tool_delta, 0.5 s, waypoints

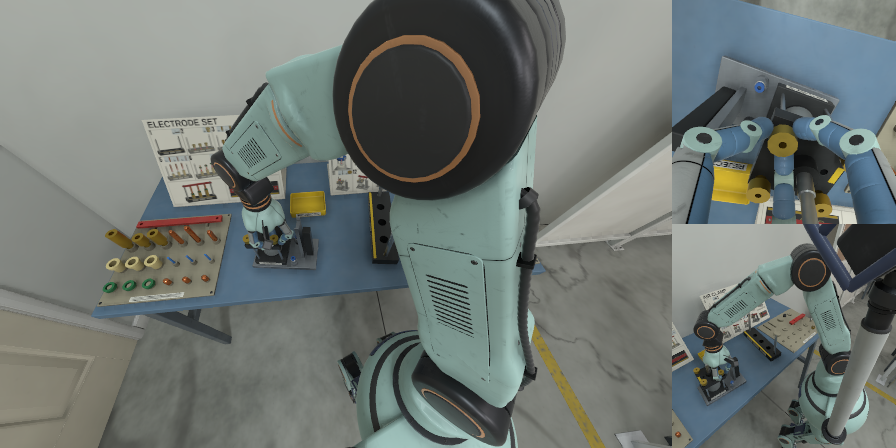R -167 511 316, 0 100 0, -98 0 20, 21, tips 0 -19 146, 15 9 147, -16 9 147. Base. Head -24 54. Camera 1520, 0 81 58, 100 0 0

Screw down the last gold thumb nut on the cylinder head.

R499500499501500584483t500514494i485492491m517489491 B500500500
